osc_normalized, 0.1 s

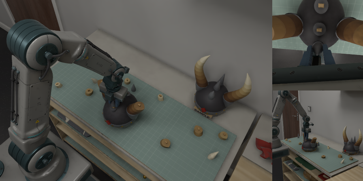R 431 -25 168, 0 5 -100, 15 -99 -5, 25. Base. Camera 9 -441 1042, 49 34 -80, 59 -80 2

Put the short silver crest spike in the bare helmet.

[-0.006, -0.003, -0.010, 0.000, 0.000, 0.000, 0.75, 0.000, 0.000, 0.000]
